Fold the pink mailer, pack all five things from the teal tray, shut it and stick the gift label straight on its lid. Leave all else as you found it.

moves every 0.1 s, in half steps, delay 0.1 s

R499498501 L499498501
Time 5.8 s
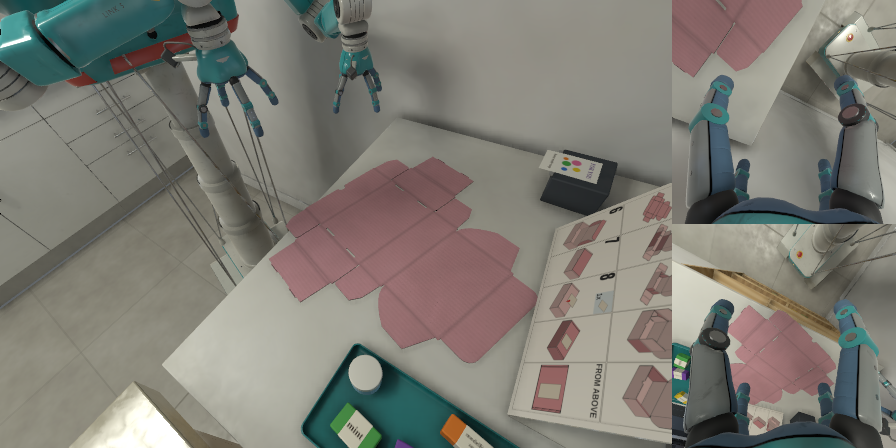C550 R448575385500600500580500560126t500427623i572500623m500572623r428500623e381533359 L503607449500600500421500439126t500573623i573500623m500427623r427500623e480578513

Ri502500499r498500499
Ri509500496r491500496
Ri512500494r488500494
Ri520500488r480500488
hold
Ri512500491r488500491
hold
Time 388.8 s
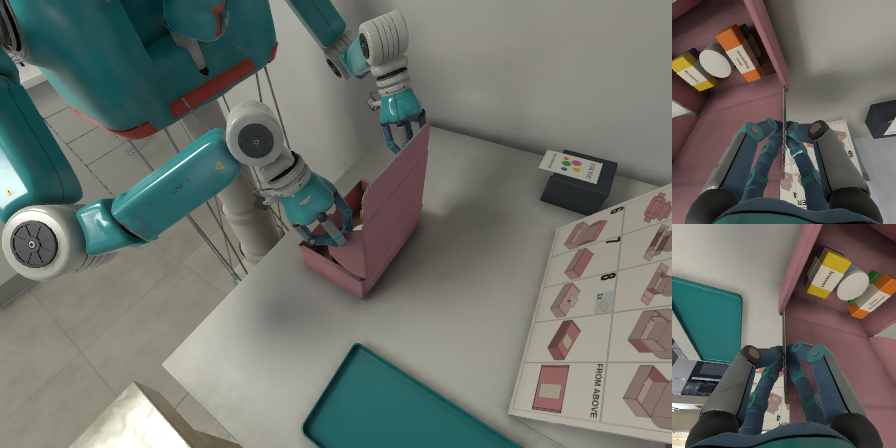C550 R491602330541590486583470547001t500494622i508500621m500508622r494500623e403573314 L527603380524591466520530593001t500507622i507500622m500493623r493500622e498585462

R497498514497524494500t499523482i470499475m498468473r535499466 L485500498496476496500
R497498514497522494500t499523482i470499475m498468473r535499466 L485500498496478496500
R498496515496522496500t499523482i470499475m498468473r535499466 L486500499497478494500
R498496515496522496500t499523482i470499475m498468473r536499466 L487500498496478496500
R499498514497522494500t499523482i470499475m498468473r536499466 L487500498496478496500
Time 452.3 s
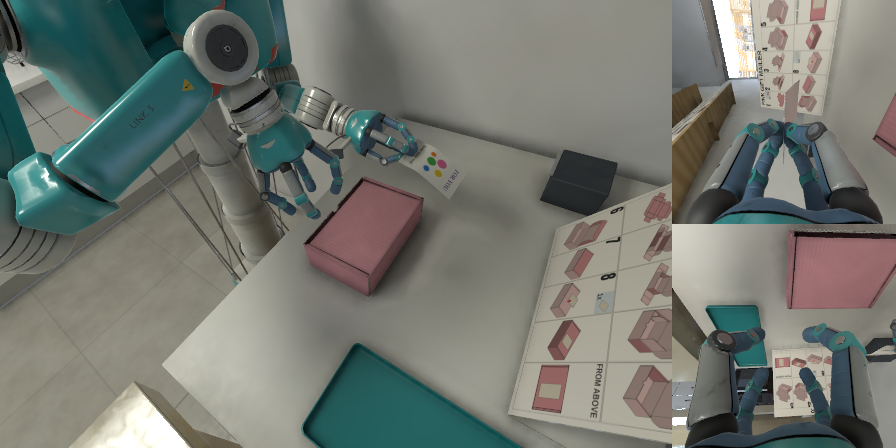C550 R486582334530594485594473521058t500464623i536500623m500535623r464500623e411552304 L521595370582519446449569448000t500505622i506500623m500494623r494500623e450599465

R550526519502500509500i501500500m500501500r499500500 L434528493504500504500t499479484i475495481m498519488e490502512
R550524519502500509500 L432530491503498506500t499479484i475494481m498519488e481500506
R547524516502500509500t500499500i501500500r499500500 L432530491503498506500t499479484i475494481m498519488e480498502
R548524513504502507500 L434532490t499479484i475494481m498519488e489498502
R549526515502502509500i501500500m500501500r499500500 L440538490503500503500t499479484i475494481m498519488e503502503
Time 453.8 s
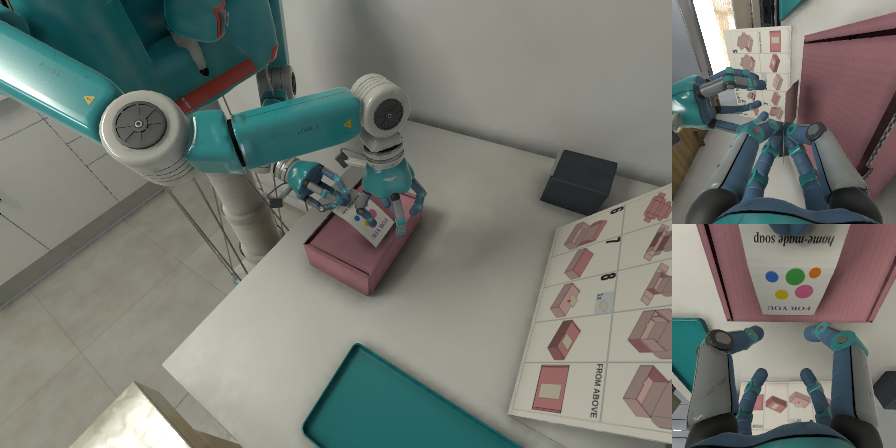C550 R515611348511599491598490519061t500462623i537500623m500537623r463500623e439552334 L492616364581526448446568450000t500505622i506500622m500494623r494500623e449599464

R498508504 Lt499479483i475494480m498519487
Li475493480m498519487
Lt499479483i475493480m498519487
Lt499479483i475493480m498519487
R499498501 Lt499479483i475493480m498519487
R499502501 L497502500t499479483i475493480m498520487
R499504501 L497506500500498500500t499479483i475493480m498520487e509498495
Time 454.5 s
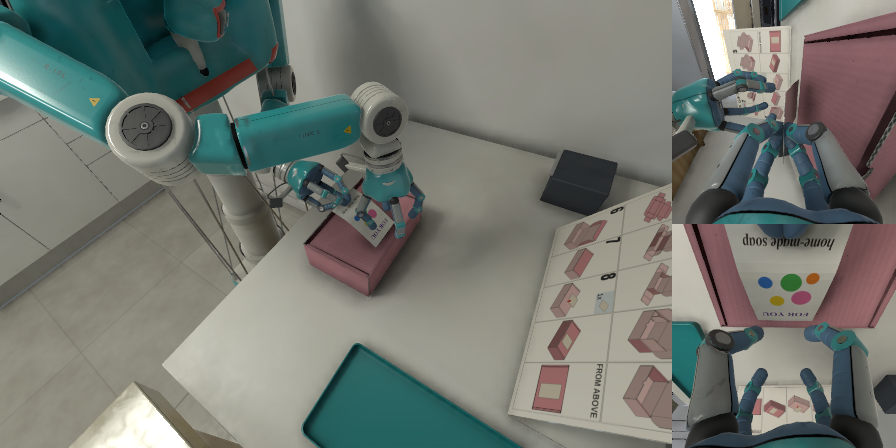C550 R515614348512599491598490519061t500462623i537500623m500537623r463500623e439554336 L492616364581526448446568450000t500505621i506500622m500494623r494500623e449599464

R497506503 L497508500t499479483i475493480m498520487e513498494
R497508503 L497508500t499479483i475493480m498520487e513500496
R499508501 L497506500t499479483i475493480m498520487e513500496
R499506501 L497506500t499479483i475493480m498520487e510500499
R499506501 L494506503t499479483i475493480m498520487
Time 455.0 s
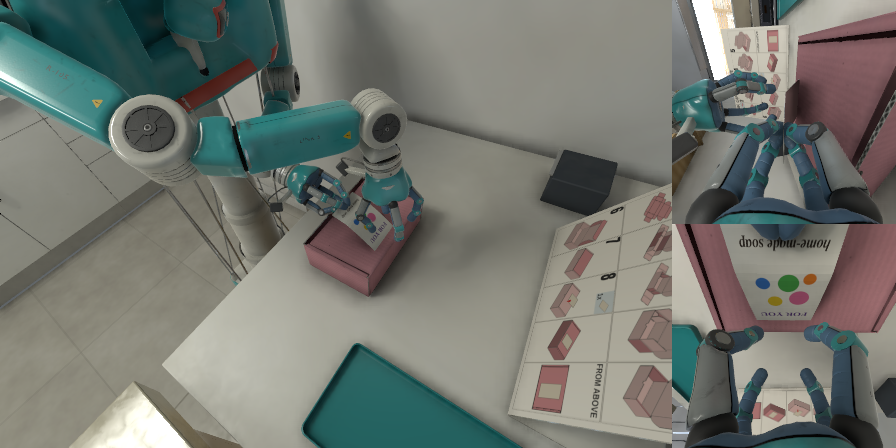C550 R515617349512599491598490519061t500462623i537500623m500537623r463500623e438555337 L492619363582526448447568450000t500505621i506500622m500494623r494500623e452599463

R499506501 L493506504t499479483i475493480m498520487
R499504501 L494506503t499479483i475493480m498520487
R497504503 L496506504t499479483i475493480m498520487
R497504500 L496506504t499479483i475493480m498520487
R497502500 L496508504t499479483i475493480m498520487
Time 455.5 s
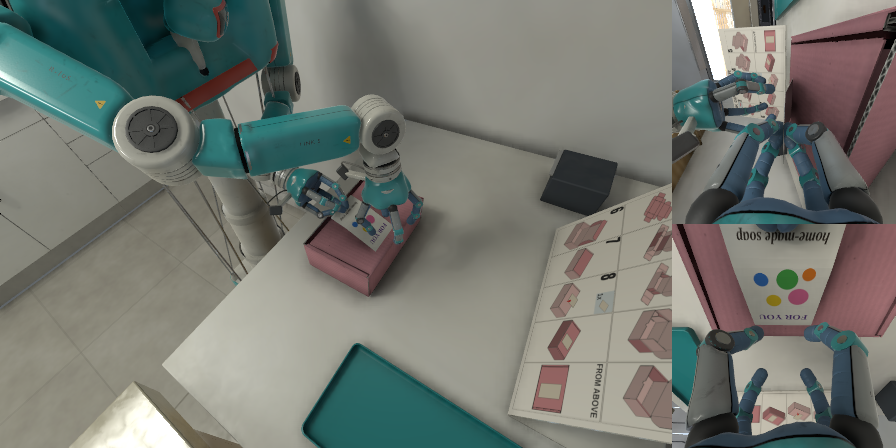C550 R515619349512599491598490519061t500462623i537500623m500537623r463500623e438556338 L491621364582526448447568450000t500505621i506500622m500494623r494500623e452599463

R499504501 L494508503t499479484i475492481m498520487
R499506501 L494508503t499479484i475492481m498520487
R499508501 L497506503t499479484i475492481m498520487
R499508501 L499504501i475492481m498520487
R500508503 L499502501t499479484i475492481m498520487
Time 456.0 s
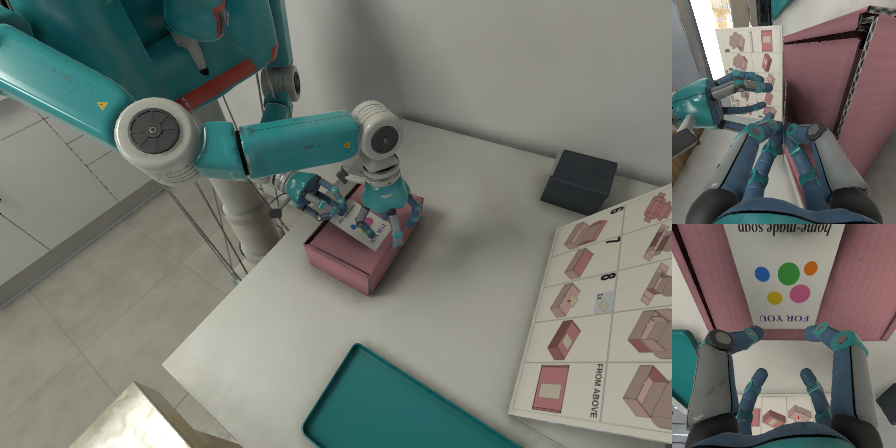C550 R514621349512599491598490519061t500462623i537500623m500537623r463500623e438556338 L490624365582526448447568450000t500505622i506500622m500494623r494500623e452599464

R500506503 L499500501t499479484i475492481m498520487
R499502501 Lt499479484i475492481m498520487
Lt499479484i475492481m498520487
Lt499479484i475492481m498520487
Lt499479484i475492481m498520487
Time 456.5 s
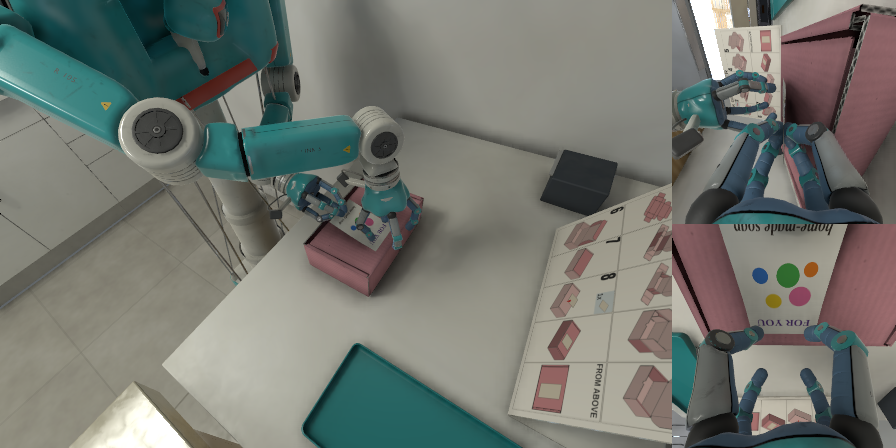C550 R514624349512599491598490519061t500462623i537500623m500537623r463500623e438557340 L490625365582526448447568450000t500505622i506500622m500494623r494500623e452599463

Lt499479483i475492480m498520486
R499500501 Lt499479483i475492480m498520486
R496504501 Lt499479484i475492481m498520487
R494504503 Lt499479484i475492481m498520487
R496502504 Lt499479484i475492481m498520487
R496502504 Lt499479483i475492480m498520486
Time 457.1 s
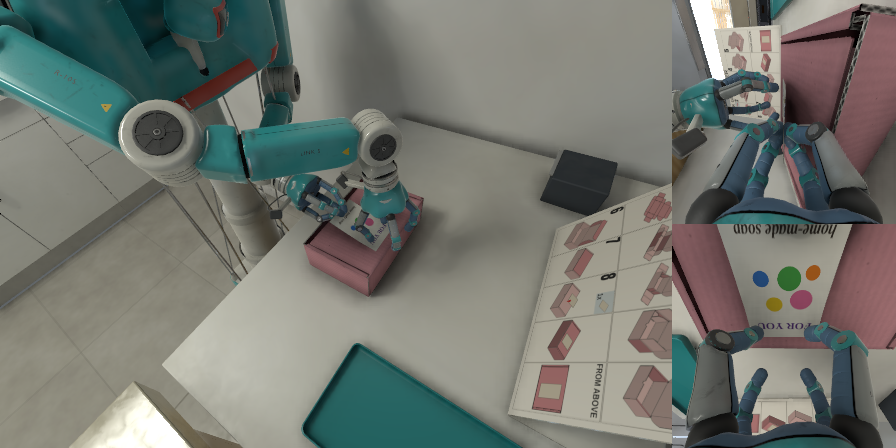C550 R514625349512599491598490519061t500462623i537500623m500537623r463500623e438558340 L490625365582526448447568450000t500505622i506500622m500494623r494500623e452599463

R497504503 Lt499479483i475492480m498520486
R499506501 Lt499479484i475491481m498520487
R499506501 Lt499479484i475491481m498520487
R499506501 Lt499479484i475491481m498520487
R500506500 Li475491480m498520486
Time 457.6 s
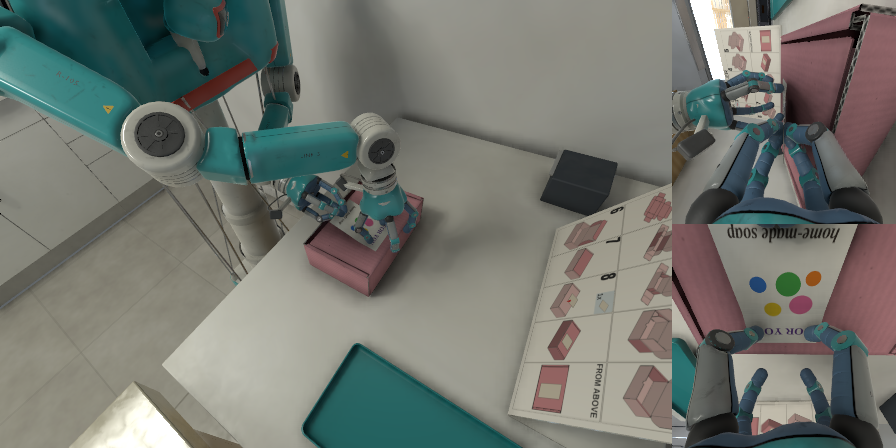C550 R513627350512599491598490519061t500462623i537500623m500537623r463500623e438559341 L490625365582526448447568450000t500505622i506500622m500494623r494500623e452599463

R500508500 Li475491480m498521486
R499496501 Li475491480m498521486
Ri501500501 Li475491480m498521486
R500498500 Li475491480m498521486
Li475491480m498521486
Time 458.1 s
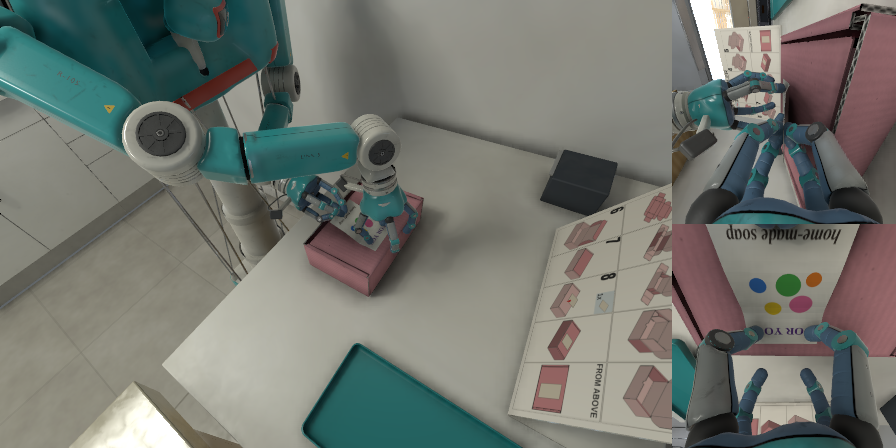C550 R513627350512599491598490519062t500462623i538500623m500537623r463500623e438559341 L490625365582526448447568450000t500505622i506500622m500494623r494500623e452599463

Li475491480m498521486
Lt499480484i475491480m498521486
R500498500 Lt499480484i475491480m498521486
R500502500 Lt499480484i475491480m498521486
R500504500500500500500 Lt499480484i475491480m498521486
